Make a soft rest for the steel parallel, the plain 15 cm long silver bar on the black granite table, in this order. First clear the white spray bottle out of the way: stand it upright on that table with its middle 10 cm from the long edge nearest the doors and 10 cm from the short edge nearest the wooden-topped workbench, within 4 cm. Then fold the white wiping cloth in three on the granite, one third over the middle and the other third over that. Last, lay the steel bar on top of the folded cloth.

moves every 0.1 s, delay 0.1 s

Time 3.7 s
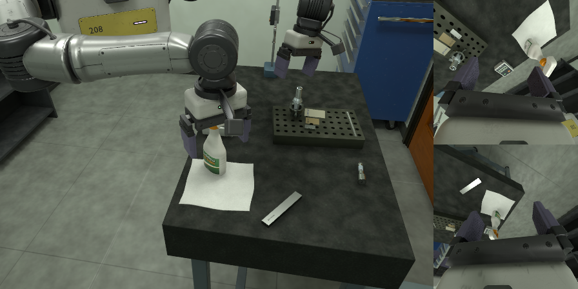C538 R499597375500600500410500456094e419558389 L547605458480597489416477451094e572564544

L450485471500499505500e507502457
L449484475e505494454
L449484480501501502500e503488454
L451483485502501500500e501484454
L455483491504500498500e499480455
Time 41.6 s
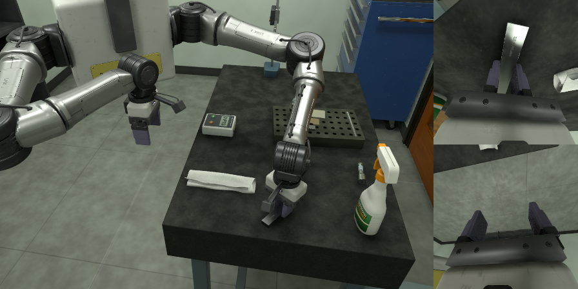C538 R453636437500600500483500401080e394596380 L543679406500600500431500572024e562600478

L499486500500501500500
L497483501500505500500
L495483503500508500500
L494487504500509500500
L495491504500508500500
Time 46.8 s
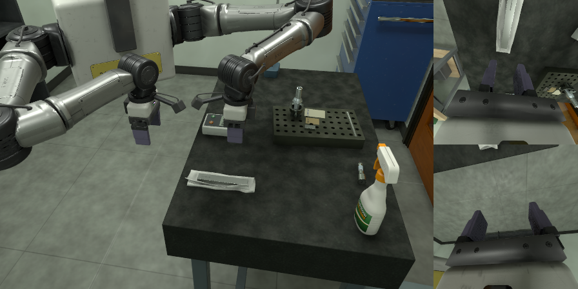C538 R453636437500600500483500401080e394596380 L512636432500600500520500598035e567576490

hold
hold
hold
hold
hold
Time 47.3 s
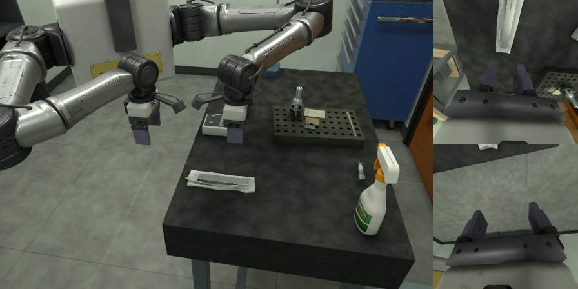C538 R453636437500600500483500401080e394596380 L512636432500600500520500598035e567576490

done
